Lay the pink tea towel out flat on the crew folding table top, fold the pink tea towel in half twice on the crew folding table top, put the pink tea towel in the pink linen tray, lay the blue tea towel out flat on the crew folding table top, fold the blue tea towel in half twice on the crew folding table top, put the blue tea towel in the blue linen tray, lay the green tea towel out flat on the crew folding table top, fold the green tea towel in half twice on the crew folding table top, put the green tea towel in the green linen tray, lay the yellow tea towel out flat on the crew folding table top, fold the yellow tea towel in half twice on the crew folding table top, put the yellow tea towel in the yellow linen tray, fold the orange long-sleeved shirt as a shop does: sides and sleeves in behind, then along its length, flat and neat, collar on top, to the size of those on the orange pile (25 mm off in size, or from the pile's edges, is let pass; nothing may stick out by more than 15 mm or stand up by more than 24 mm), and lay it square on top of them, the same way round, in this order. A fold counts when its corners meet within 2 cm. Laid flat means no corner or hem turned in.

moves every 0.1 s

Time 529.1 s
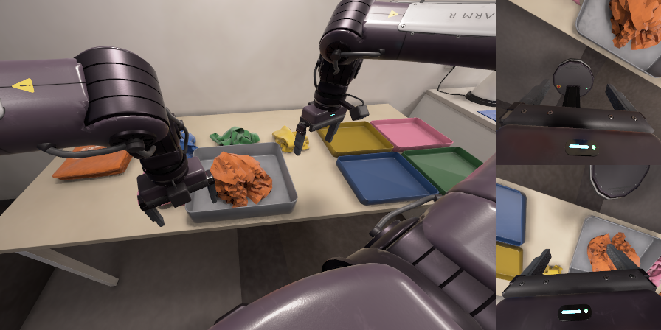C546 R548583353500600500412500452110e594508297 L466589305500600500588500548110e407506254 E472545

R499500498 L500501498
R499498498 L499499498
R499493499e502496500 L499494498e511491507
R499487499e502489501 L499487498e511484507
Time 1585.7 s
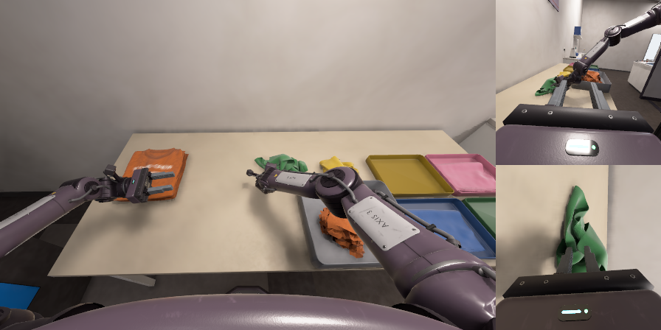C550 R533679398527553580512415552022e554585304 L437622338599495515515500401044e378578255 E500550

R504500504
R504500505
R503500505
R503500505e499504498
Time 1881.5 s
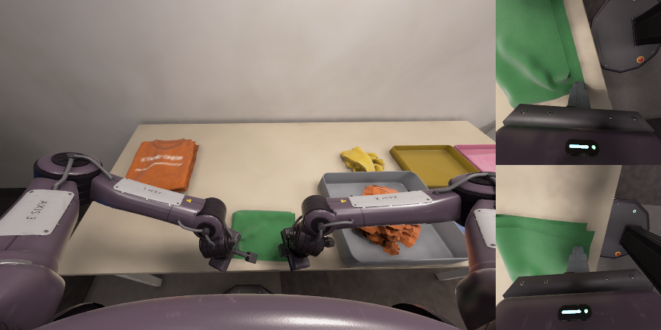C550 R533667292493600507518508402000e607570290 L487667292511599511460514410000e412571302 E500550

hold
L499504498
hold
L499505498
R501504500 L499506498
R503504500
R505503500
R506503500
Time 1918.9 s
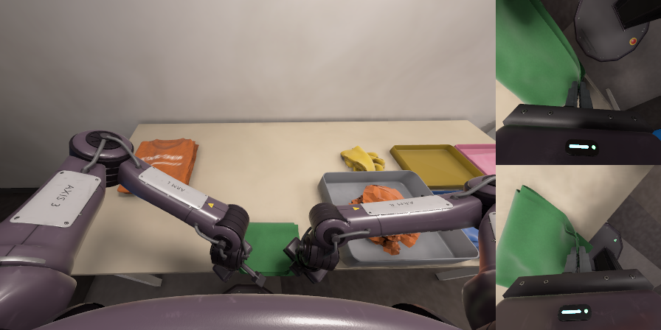C550 R539662283497600507567507426004e610568287 L491661283504600507434508426003e429563310 E500550

hold
hold
hold
R499501500 L499501500 B499500500
R499501502 L498501502 B498499500
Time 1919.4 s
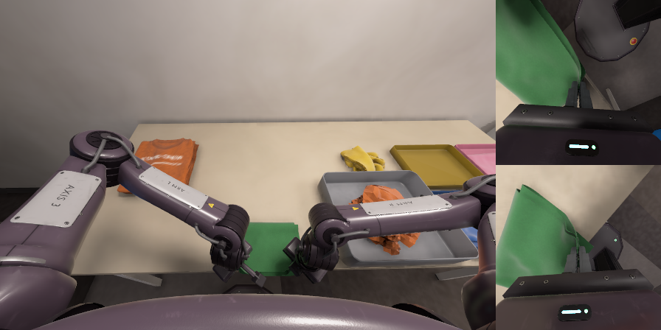C550 R538662283497600507567507426004e610568287 L491662284504600507434508425003e429563310 E500550

R498501504 L498501504 B496498500
R498501505 L498501505 B494498500
R497501506 L497500506 B493498500
R496501507 L495500507 B492497500
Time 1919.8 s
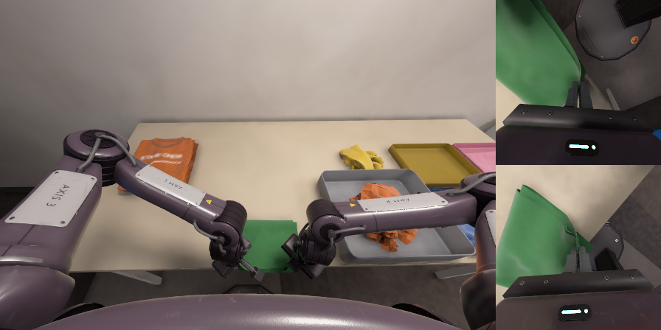C550 R537662286497600507567507426004e609568288 L490661286504600507434508425003e427563309 E500550

R496501509 L495501509 B490496500
R496501511 L495501511 B489495500
R495501511e494494507 L495501512 B488495500
R495501512 L495501512 B487495500
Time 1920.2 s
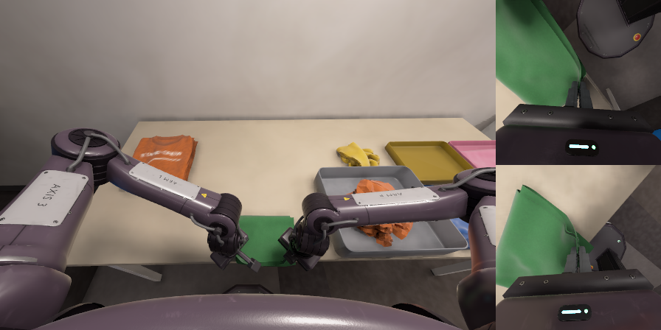C550 R535663291497600507567507426004e607568291 L488662291504600507434508425003e423562309 E500550

R494501513 L494501512 B486495500
R494501513 L493501513 B486494500
R494500514 L493501514 B485494500
R494501515 L494501515 B485494500
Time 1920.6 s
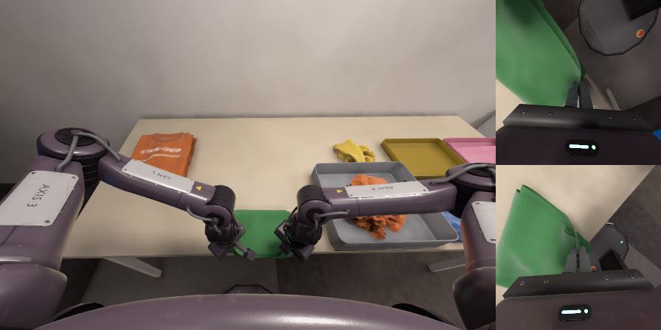C550 R533663297497600507567507426004e604567293 L486662298504600507434508425003e419560308 E500550

R494501514 L494501515 B485494500
R494500514 L493501514 B485494500
R495500514 L494501514e495492499 B485494500
R494501513 L494500513 B486495500
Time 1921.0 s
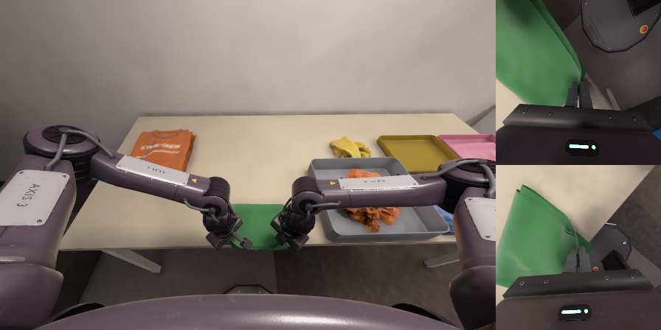C550 R531663304497600507567507426004e601567296 L483662304504600507434508425003e417558308 E500550

R495501512 L494500512 B487495500
R495501512 L494501512 B488495500
R495501511 L495501511 B489495500
R496501509 L496501510 B490496500
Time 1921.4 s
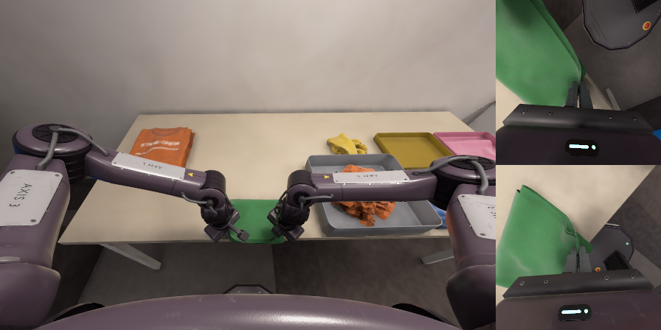C550 R529663309497600507567507426004e599567297 L481662309504600507434508425003e415557306 E500550

R497500508 L497501508 B491497500
R497500507 L497501506 B492497500
R497501505 L497501505 B493497500
R499501504 L498501504 B495498500
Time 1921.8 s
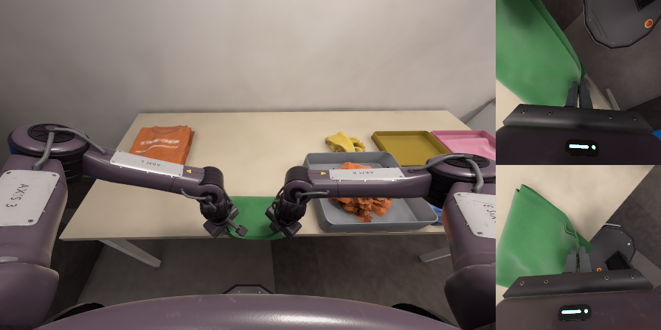C550 R527663312497600507567507426004e597567298 L480662313504600507434508426003e414556306 E500550

R500501502 L499500502
L499500501 B499500500
R499501500
hold
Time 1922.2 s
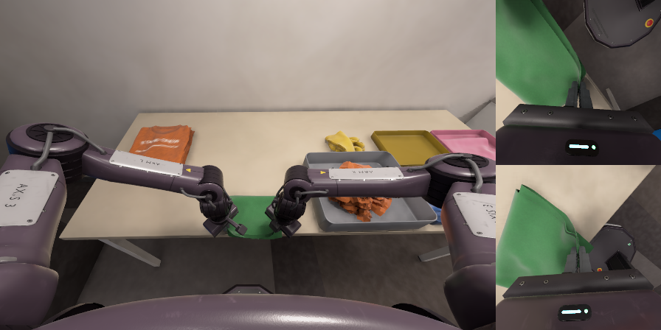C550 R527663313497600507567507426004e597567298 L480662313504600507434508425003e414556305 E500550

hold
hold
hold
R499501499
R498502499501499501500
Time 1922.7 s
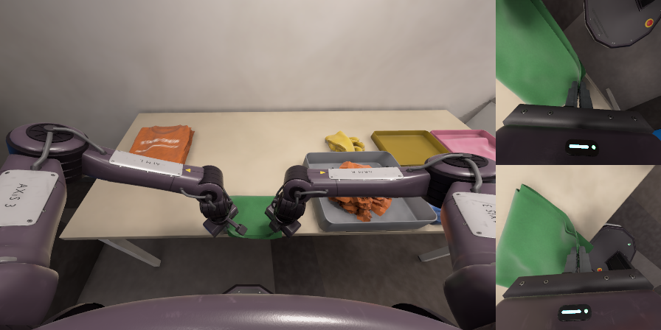C550 R527663313497600507567508426004e597567298 L480662313504600507434508425003e414556305 E500550

R496503499501497502500
R494505498501496503500
R494506498501497503500
R496506498501498502500
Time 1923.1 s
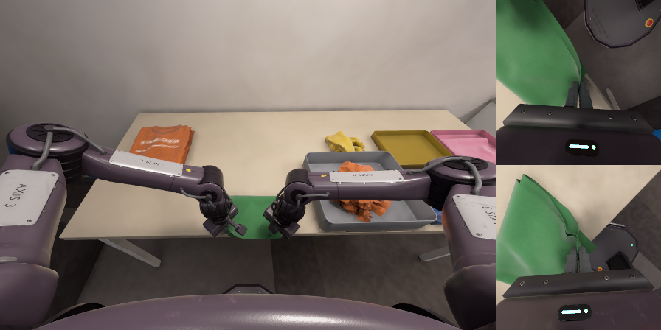C550 R525665312492599508570511429004e598568297 L480662313504600507434508425003e414556305 E500550

R498506499501499501500
R499506500
R499506499
R499506499
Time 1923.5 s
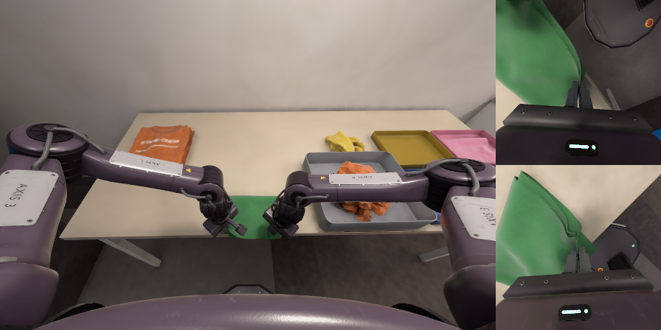C550 R524666313492599509570512430004e598569297 L480662313504600507434508425003e414556306 E500550

R500506499
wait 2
R500505499
hold
R500505499
R500507499
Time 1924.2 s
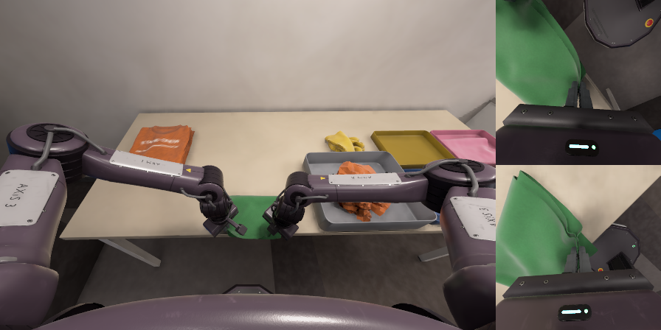C550 R524667313492599509570512430004e598569297 L480662313504600507434508425003e414556306 E500550

R500508499
R500508499
hold
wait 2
R501508499 L500502499
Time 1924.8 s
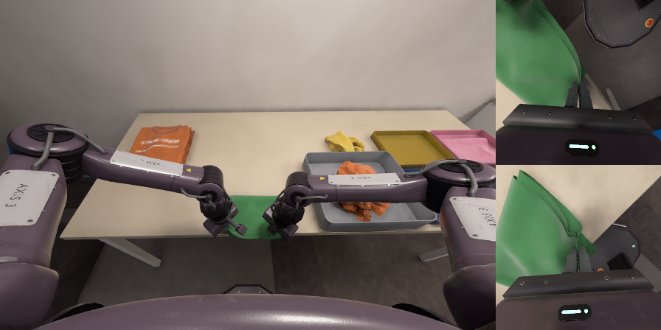C550 R524667313492599509570512430004e598570298 L480662314504600507434508425003e414556306 E500550

R502508499 L500504499
R503508499 L500505499
R504508499 L500505499
R505508499 L500506499
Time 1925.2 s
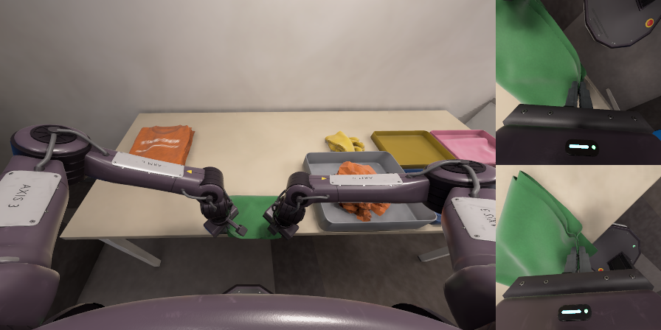C550 R525667313491599509570513430004e599569297 L480664313504600507434508425003e414557306 E500550

R506508499 L500506499
R507508498 L500505499
R507507498
R507507498 L500503499
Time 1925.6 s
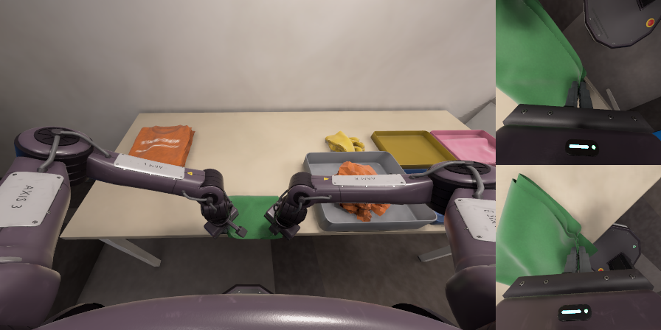C550 R526667313491599510570513430004e600569296 L480665313504600507434508426003e415558306 E500550

hold
L500502500
hold
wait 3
R505506497
